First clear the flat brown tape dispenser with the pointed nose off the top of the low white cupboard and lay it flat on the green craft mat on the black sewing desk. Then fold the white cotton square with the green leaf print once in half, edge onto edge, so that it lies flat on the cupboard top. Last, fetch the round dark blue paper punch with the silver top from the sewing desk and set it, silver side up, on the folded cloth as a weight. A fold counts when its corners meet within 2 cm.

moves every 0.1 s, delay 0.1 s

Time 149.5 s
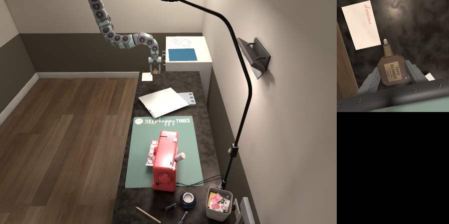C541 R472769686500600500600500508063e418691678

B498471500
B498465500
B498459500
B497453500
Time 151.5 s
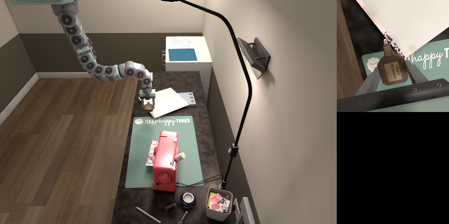C541 R465769560500600500600500508063e411691555

B497455501
B498461501
B498467500
B498474500
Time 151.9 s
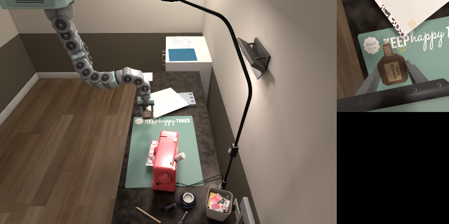C541 R464769542500600500600500508063e410691535

B499481500
B500489500
hold
hold
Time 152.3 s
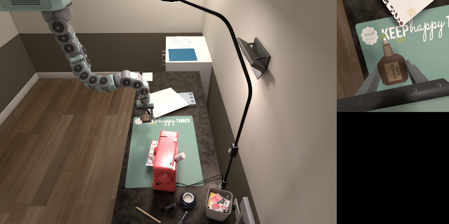C541 R464769534500600500600500508063e410691526

hold
hold
hold
R500510500
R500522500
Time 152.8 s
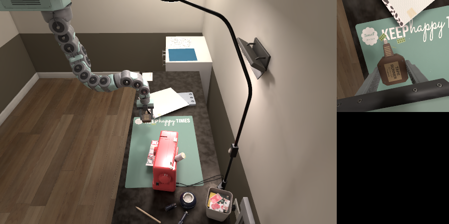C541 R464769535500600500600500508063e410691526

R499533500
R500537499
R501534499
R500529500
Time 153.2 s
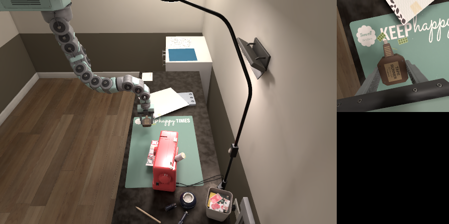C541 R464781535499600500600501508063e411697530

R500522499
R500518499
R500515500
R500514501
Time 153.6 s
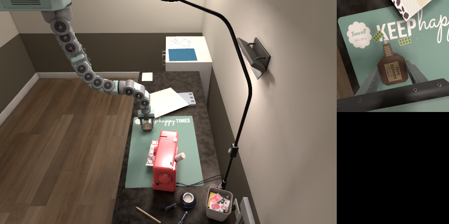C541 R464792535500600500600500508063e411702534

R500508499
hold
R499501499
hold
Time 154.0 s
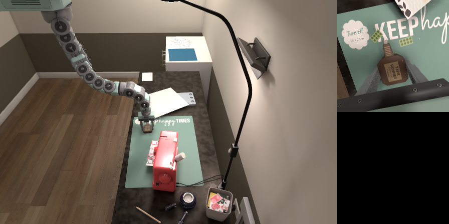C541 R464795535500600500600500508063e411704535

hold
R500501500500500500524
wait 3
R500500500
hold
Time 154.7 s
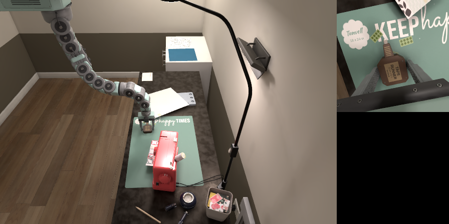C541 R464796535500600500600500508077e411704535

hold
hold
R500494500
R500484500
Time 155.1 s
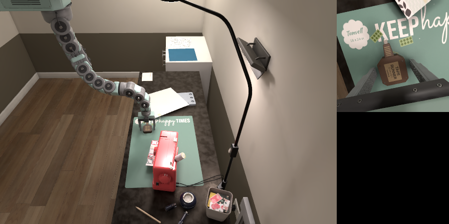C541 R464795535500600500600500508087e411704535

R500473502500501500495
R499464507
R496460516501502501478
R493462524501504501500
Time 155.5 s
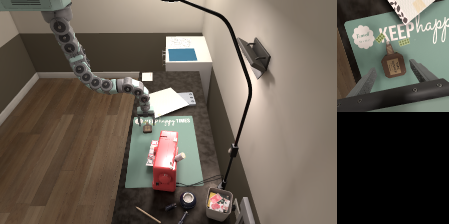C541 R463783537501600499600499507087e409700531

R490464530501506501465e497484498
R489465533501506501500e499483500
R490466533501506501467e503483502
R491467532501506501500e506481503
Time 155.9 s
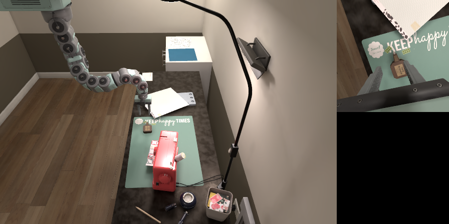C541 R459767549501600499600499500052e407693530

R491471527501505501476e508481503
R492477523501504501500
R495484516
R498492508
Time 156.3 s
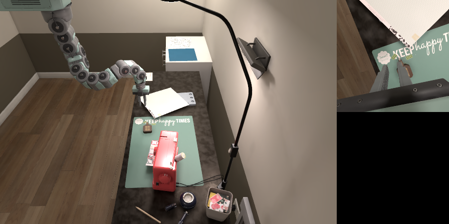C541 R455756560502600499600498493023e408686531

R500498502501501501500
hold
hold
hold
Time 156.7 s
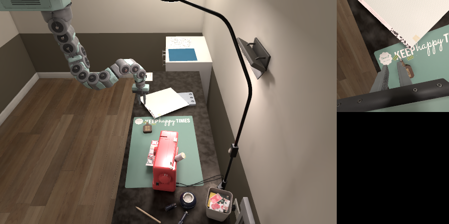C541 R455755560501600500600499492023e409686531

hold
R501500501
R501500502
hold
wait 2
